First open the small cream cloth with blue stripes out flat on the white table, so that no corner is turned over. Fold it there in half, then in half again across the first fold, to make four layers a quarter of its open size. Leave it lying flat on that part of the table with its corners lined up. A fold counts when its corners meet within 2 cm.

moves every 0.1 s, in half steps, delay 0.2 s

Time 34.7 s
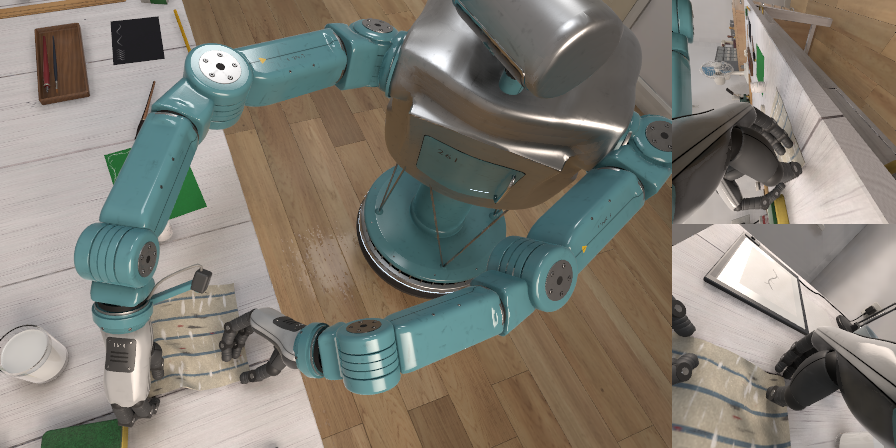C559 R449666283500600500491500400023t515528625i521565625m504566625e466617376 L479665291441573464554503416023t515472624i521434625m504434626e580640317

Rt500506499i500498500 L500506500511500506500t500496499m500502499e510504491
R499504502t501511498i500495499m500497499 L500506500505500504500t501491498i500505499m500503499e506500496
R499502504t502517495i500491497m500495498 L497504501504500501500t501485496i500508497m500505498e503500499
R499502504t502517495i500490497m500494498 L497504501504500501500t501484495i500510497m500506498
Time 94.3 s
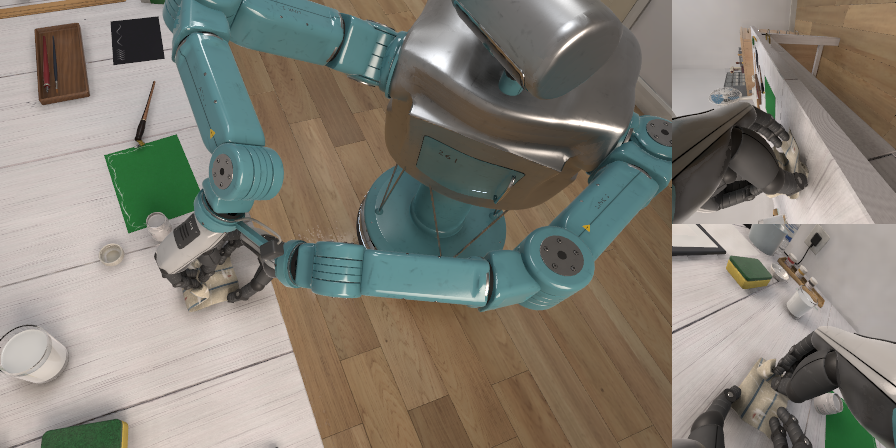C559 R461659322506600502407506463000t515542623i521555625m504554624e461601400 L470666325433569473542506410053t515487624i521419625m504419625e581633316

R503508503502500494500
R502506501
hold
R503502499
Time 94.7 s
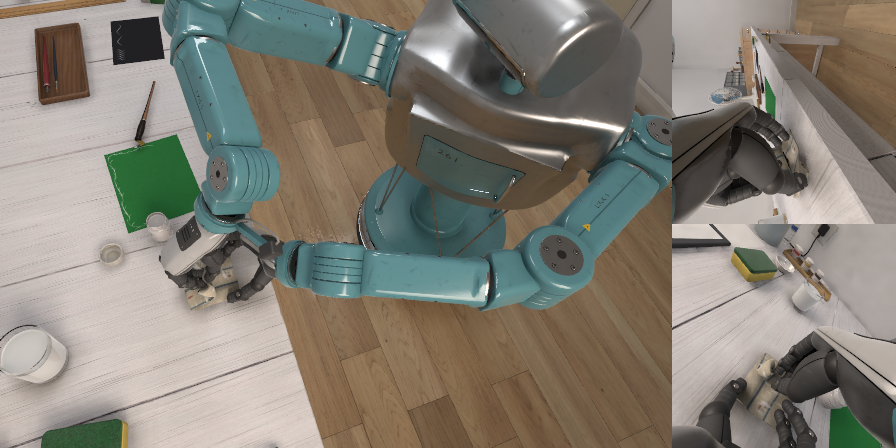C559 R462661322510599504407511464000t515542623i521555625m504554624e461602400 L470666325433569474542506410053t515487624i521419625m504419625e581633316

hold
R500500500
hold
hold
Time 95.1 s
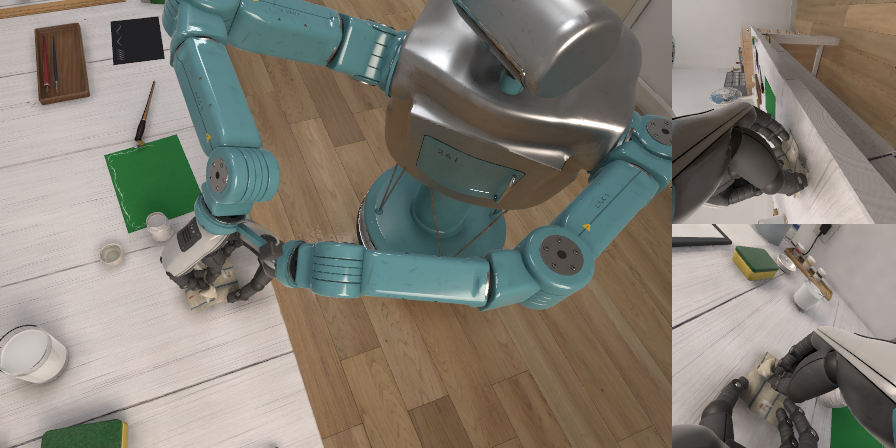C559 R463661322510599504408511463000t515542623i521555625m504554624e461602400 L470666325433569473542506410053t515487624i521419625m504419625e581633316

L499502497
L499500497
L501498496i500501500
L503496497
L506494500
L513494505e513484488
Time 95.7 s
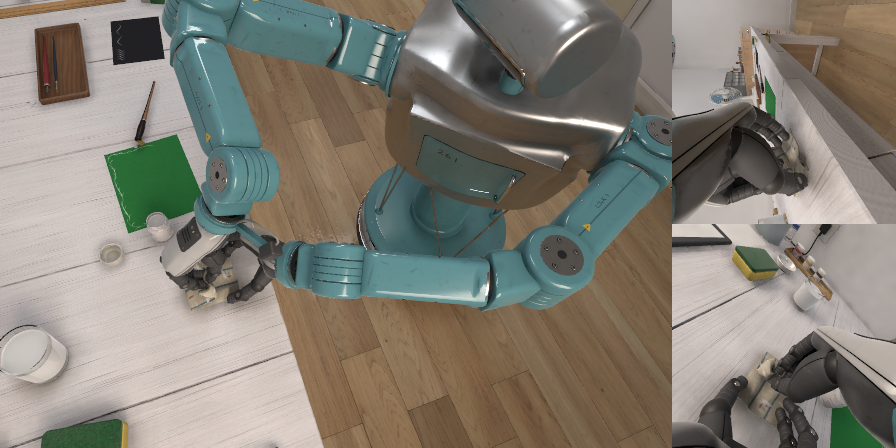C559 R463661322510599504408511464000t515542623i521555625m504554624e461602400 L470665324433569473542506410053t515487624i521419625m504419625e581632315

L520494510e520480480
L526492516
L535494515i500499500
L543490512
